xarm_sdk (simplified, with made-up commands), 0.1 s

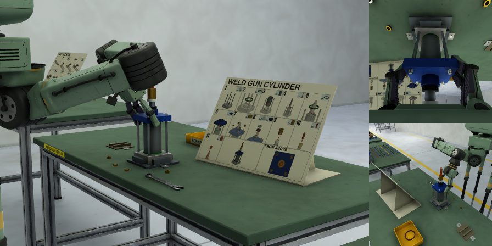R 646 70 138, 50 0 -86, 0 100 0, 89. Base. Camera -193 -1353 408, 56 81 -17, 82 -57 0
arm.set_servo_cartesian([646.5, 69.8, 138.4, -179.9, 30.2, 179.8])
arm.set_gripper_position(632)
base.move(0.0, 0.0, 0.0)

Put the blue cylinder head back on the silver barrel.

arm.set_servo_cartesian([645.1, 69.5, 133.8, -179.9, 30.2, 179.8])
arm.set_gripper_position(510)
base.move(0.1, 0.0, 0.0)
